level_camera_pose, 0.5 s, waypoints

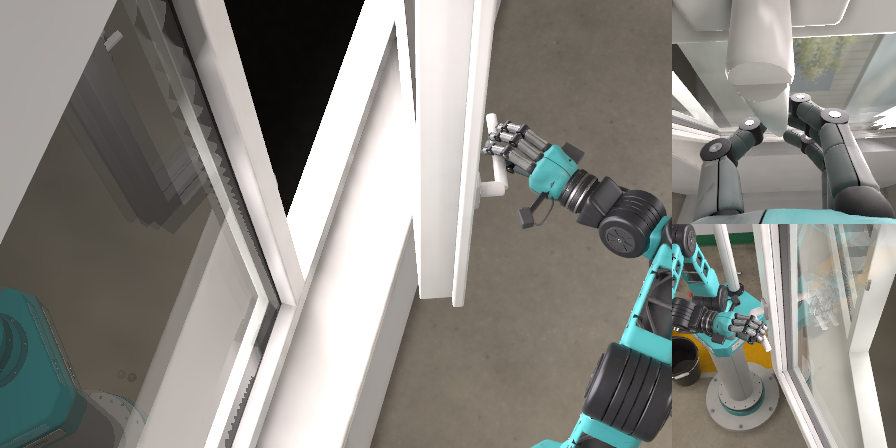R 132 1285 723, -79 -1 61, 0 -100 -3, 11, tips 0 -18 123, 19 -3 119, 0 8 120, -19 5 120. Camera 2709, -7 90 42, 100 8 0
R533821431421499561500400497011t500500500i500500500m500500500r500500500

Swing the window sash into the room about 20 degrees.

R533821430421499561500400498021t500494500i500507501m500506501r500507501
